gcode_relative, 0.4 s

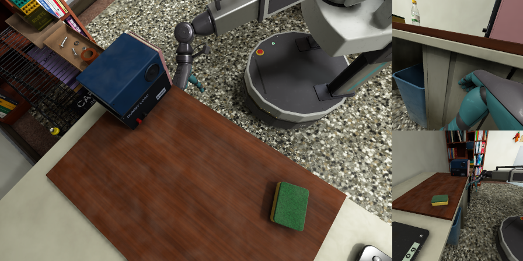R 648 281 599, -29 43 -86, 67 73 14, 93, tips 15 -10 122, 21 103 119, 4 103 123, -12 102 121, -28 101 98. Camera 634 647 1260, 3 -34 -94, -99 13 -8

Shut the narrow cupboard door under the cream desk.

G91 G1 X-0.1 Y0.8 Z0.0
M100 (middle) 0.0 1.0 -0.5
M100 (ring) -1.0 -1.5 0.1
